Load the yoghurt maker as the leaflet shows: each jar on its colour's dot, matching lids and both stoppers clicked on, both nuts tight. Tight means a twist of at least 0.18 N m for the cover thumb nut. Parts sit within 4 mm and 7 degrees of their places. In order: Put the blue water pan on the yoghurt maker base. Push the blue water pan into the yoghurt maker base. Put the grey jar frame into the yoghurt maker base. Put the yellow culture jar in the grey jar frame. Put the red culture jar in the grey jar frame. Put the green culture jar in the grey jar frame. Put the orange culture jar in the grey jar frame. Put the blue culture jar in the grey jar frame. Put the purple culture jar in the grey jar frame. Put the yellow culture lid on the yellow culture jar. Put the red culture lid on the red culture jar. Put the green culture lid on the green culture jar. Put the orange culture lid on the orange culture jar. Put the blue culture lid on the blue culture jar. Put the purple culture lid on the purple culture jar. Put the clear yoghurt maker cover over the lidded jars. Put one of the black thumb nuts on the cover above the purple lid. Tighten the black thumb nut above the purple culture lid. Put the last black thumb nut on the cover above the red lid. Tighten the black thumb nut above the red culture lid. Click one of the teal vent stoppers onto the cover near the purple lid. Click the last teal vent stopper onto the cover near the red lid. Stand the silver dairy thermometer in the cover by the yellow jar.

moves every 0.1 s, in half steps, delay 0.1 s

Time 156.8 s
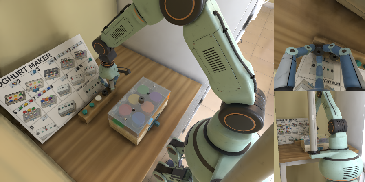C550 R474661390500600500434500425023t500479645i516509645m483510645e531541358

R517438496500478500500
R532418491500462500500m518490490
R556418486500450500500t500515493i482490490m519489489
R578432481500442500500t500518491i479488487m522487486
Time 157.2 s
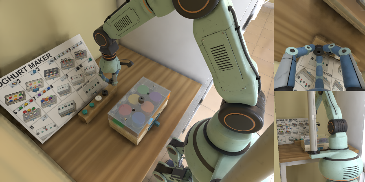C550 R478649389500600500448500415023t500479645i516509645m483510645e539534354

R593452477499436498500t500520490i477487485m525486484
R601468474500432497500t500521489i476486484m526485483
R606476473500432497500
R607480472500436497500
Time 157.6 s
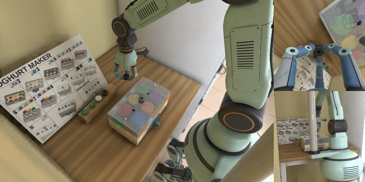C550 R497637384499600500492500400023t500480645i516509645m484510645e556522346

R606484473500442497500
R597486475499450498500
R575488481499464498500
R548492488500480497500
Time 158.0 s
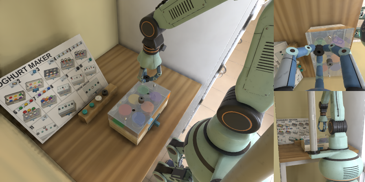C550 R520633378499600500536501407023t500480645i516509645m484510645e573516335

R522498495t500518490i478488486m523486485
Rt500516492i481489489m520488488
R500500500t500514494i483491491m517489490
hold
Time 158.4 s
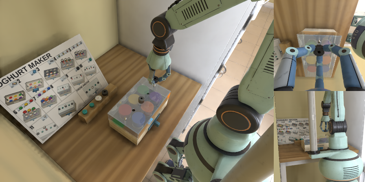C550 R526632376500600500544501410023t500480645i516509645m484510645e578515331

R501502502500498500500
R503512503500494500500
R504522507500490500500
R504526507500488500500
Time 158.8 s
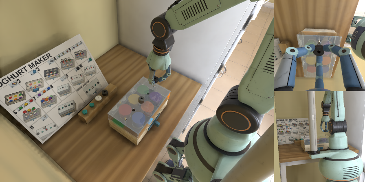C550 R526633377500600500546500411023t500479646i516509645m483510645e577515332

R505526506500490500500
R504522502
R500520500
R498520501
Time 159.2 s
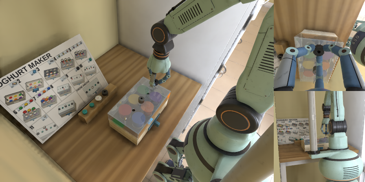C550 R527639378500600500551500414023t500479646i516509645m483510645e574516335

R498518501
R500510500
Rt500515492i482489489m519489488
Rt500518491i480487487m522487486
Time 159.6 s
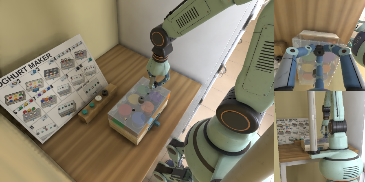C550 R527642378500600500551500414023t500480645i516510645m483510645e572517337

Rt500520490i477486485m525486484
R500502500500504500500t500520489i476485483m526485483
R500504500500522500500
R500502500500546500500
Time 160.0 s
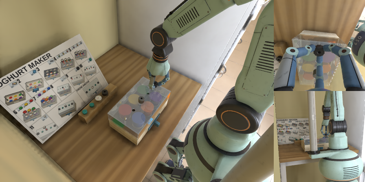C550 R527642378500600501548501412023t500480645i516509645m484511645e572517337

R501502502498574501500
R501504502498594501500
R500502500499602498500
R500502500499606498500
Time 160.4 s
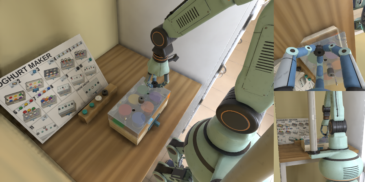C550 R527642378499600500492500400022t500480645i516509645m484511645e572517337

R501502502500604500500
R501502502500604500500i475486484m525483483
R501502502500606500500
R501502502500606500500
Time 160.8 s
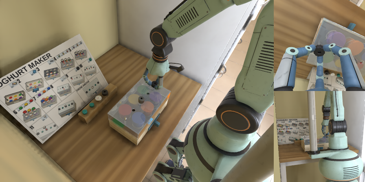C550 R527642378500600500424500435023t500481645i516510645m484511645e572517337

R501502502498606501500
R501502502498604501500
R501502502500604500500
R501502502500606500500
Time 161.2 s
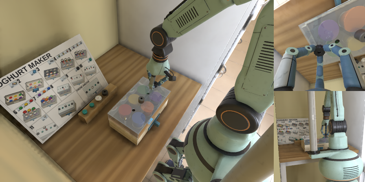C550 R527642378500600500400500508023t500481645i517510645m484511645e572517337

R503502500500604500500i474486483m524483483
R503500500500606500500
R503502500500604500500
R503502500498604501500
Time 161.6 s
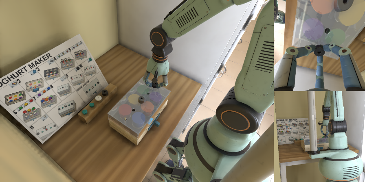C550 R527642378500600500435500576023t500480645i517509645m484511645e572517337

R503500500498606501500
R503500500500604500500
R502500499500604500500
R502500499500606500500
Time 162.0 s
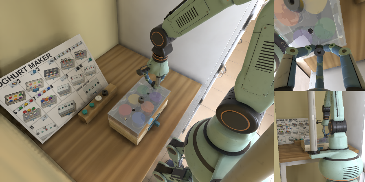C550 R527642378500600500497500600023t500480645i517509645m484511645e572517337

R502502499500604500500
R502500499500606500500
R502500499498604501500
R502500499498604501500t501520490i474487483m524483483
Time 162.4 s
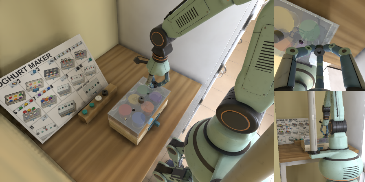C550 R527642378500600500576500565023t500480645i516509645m484511645e572517337

R502500499500604500500
R500502500500602500500
R500500500500604500500
R500500500500596500500
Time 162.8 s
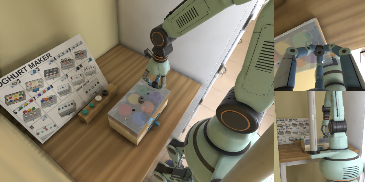C550 R527642378500600500600500491023t500480645i516510645m484510645e572517337

R500500500500558500500
R500500500500522500500
Rt501518491i477489486m522485485
Rt501513494i482492491m517488490
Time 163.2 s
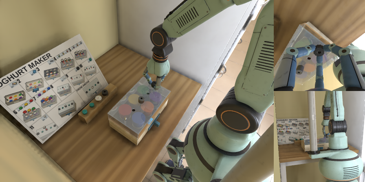C550 R527642378500600500590500456023t500480645i516510645m484510645e572517337

R500500500500498500500t501510496i486494493m513491493
R500496500500494500500t500504499i495498498m505497498
R500494500500484500500t500499500i501500500m499500500
R498496501500462500500t500497500i503501500m498502500
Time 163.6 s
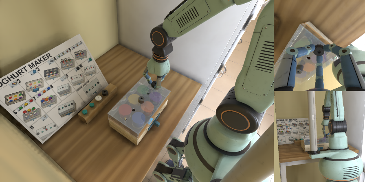C550 R527642378500600500592500460025t500479646i517510645m482510646e572517337

R498496501500436500500t500497499i503501499m498502499
R500498500500410500500
R500500500500394500500
R500500500500384500500t500499501i503501501m498501501
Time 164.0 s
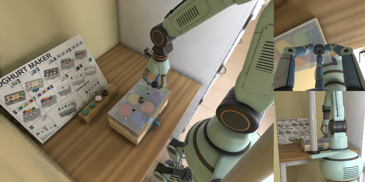C550 R527641378500600500600500502031t500476645i519512645m480512645e572516336

R500500500500382500500t500498501i503502501m497501501
R500500500500384500500t500498501i503502501m497501501
R500500500500384500500t500498501i503501501m497501501
R500500500500386500500i502501501
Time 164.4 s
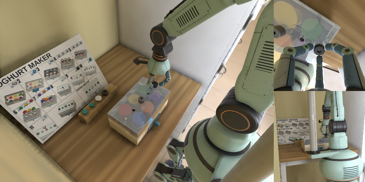C550 R527641378500600500553500585036t500474646i522513646m478513646e572517336

R500500500500384500500
R500500500500384500500t500499500
R500500500500386500500
R500500500500384500500
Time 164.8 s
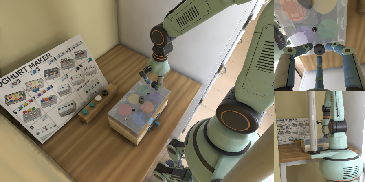C550 R527641378500600500468500595039t500472647i524514646m476514646e572516336

R500500500500384500500
R500500500500384500500
R500500500502386499500
R500500500502384499500
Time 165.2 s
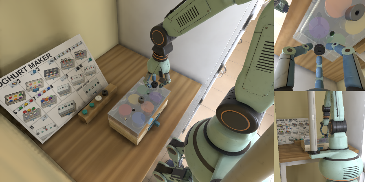C550 R527641378500600500407500536039t500472647i524514646m476514646e572516336

R500500500500386500500
R500500500500382500500
R500500500500384500500
R500500500500384500500
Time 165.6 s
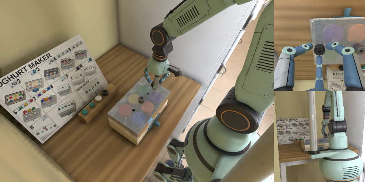C550 R527641378500600500413500451039t500472647i524514646m476514646e572516336

R500502500500386500500
R500500500502384499500
R500500500502386499500
R500500500500404500500
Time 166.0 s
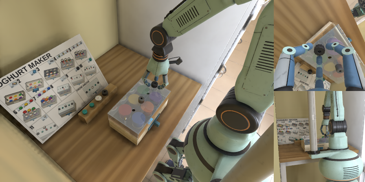C550 R527641378500600500471500404039t500472647i524514646m476514646e572517336

R500500500500426500500t500506500i495497500m505497500
R500500500500452500500i497498500m503498500
R500500500500474500500t500507498i491495497m509495497
R500500500500490500500t500504500i496498500m504498500
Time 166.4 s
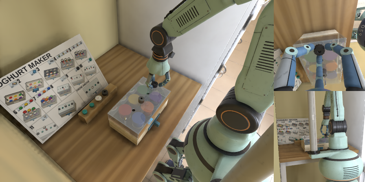C550 R527641378500600500529500404031t500477647i521512646m479512646e572517336

Rt500502501i497498501m500500501
Rt500506498i493496497m508496497
Rt500515492i482489489m520489489
Rt500517491i479488487m522487487
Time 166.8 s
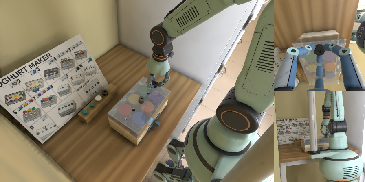C550 R527641378500600500531500405026t500479647i517510646m481511646e572516336

R500500500500510500500t500515492i482489489m520489488
R500500500500526500500
R500500500500550500500t500514493
R501498502500570500500i481491489m518488489
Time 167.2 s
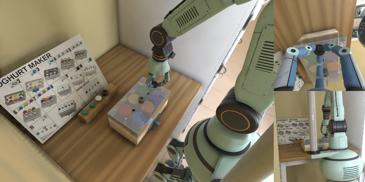C550 R527641378500600500517500402024t500480645i518509645m483511645e572517337

R501498502500590500500
R500500500500608500500t500515492i479490488m519486488
R500500500500614500500t500517491i476489485m521485486
R501498502501616502500t500520489i474487483m524483483
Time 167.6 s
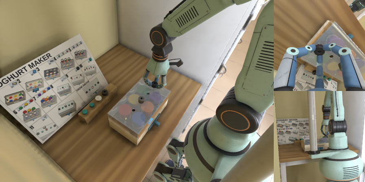C550 R527642378500600500449500414023t500480645i517509645m483511645e572517337

R501498502501616502500t500521489i473487482m525483482
R500498500500616500500
R500498500498616501500t500520489
R501498502498616501500
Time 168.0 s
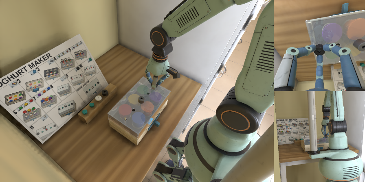C550 R527642378500600500401500484023t500481645i517509645m483511645e572517336

R501498502500618500500
R501498502500616500500
R501498502500616500500
R501498502500616500500
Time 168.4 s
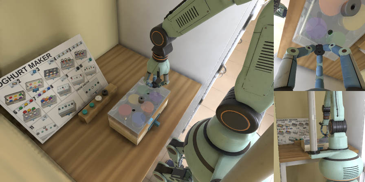C550 R527642378500600500425500566023t500481645i517509645m484511645e572517337

R501498502500614500500
R501498502500618500500
R501498502501614502500
R501498502501616502500i472488482m524482483
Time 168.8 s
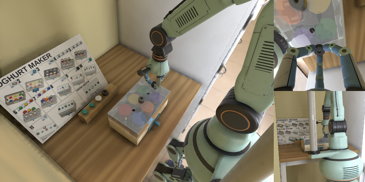C550 R527642378500600500503500600023t500481645i517509645m484510645e572517337

R501498502500614500500
R501498502498618501500
R501498502500616500500
R500498500500616500500
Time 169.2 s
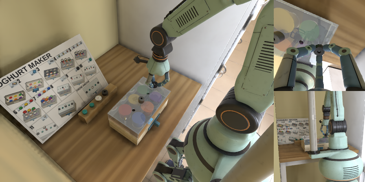C550 R527642378500600500578500562023t500480645i516509645m483509645e572517337

R500498500500614500500
R502498499500614500500
R500498500500598500500
R500498500500576500500
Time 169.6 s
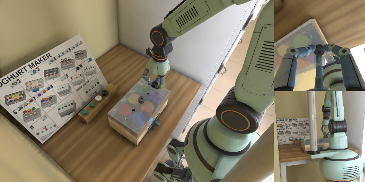C550 R527642378500600500598500482023t500480645i516510645m483509645e572517337

R500498500500544500500
R500498500500516500500
hold
hold
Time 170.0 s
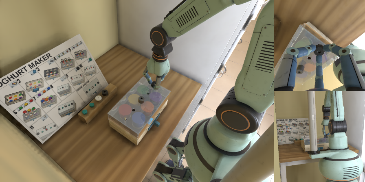C550 R527642378500600500590500456023t500480645i516510645m482509645e572517337

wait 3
R500496500
Ri474487482m526484482
hold
hold
R500498500500494500500t500511495i486493492m514491492
R500500500500484500500t500500499i499500500m500499500
R500500500500460500500t500498500i502501500m498501500
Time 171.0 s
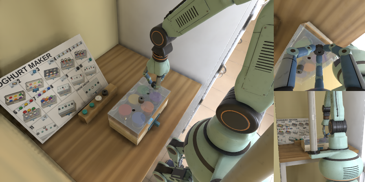C550 R527642378500600500591500459024t500480645i517510645m482510645e572517337

R500500500500436500500t500496500i503502500m497502500
R500502500500412500500t500497500i503501500
R500502500500394500500
R500500500500384500500t500498500i503501500m498502500
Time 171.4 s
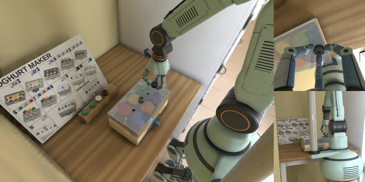C550 R527642378500600500599500512032t500476645i520512645m479511646e571517337

R500500500500382500500t500498501i503502501m498502501
R500500500500384500500t500497501i503502501m498502501
R500500500500384500500
R500500500500384500500
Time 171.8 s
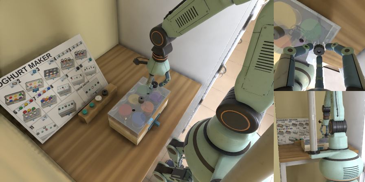C550 R527642378500600500553500585038t500473646i523514646m477513646e571517337

R500500500500384500500i501500500
R500500500500382500500
R500500500500382500500
R500500500500384500500
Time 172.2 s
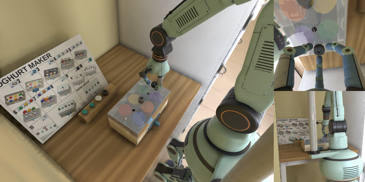C550 R527642378500600500469500595039t500472646i524514646m477514647e572517337

R500500500500384500500
R500500500500384500500
R500500500500386500500
R500500500502384499500
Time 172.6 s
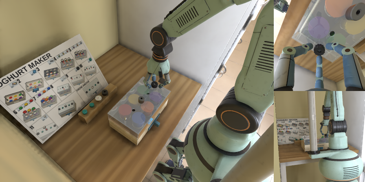C550 R527642378500600500407500537039t500472646i524514646m477514647e572517337

R500500500502382499500
R502500499500384500500
R500500500500384500500
R500500500502384499500
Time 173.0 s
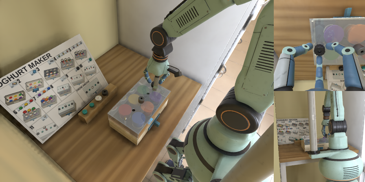C550 R527642378500600500413500451039t500472646i524514646m477514647e572517337

R500500500502384499500
R500500500500384500500
R500500500500386500500
R500500500500406500500
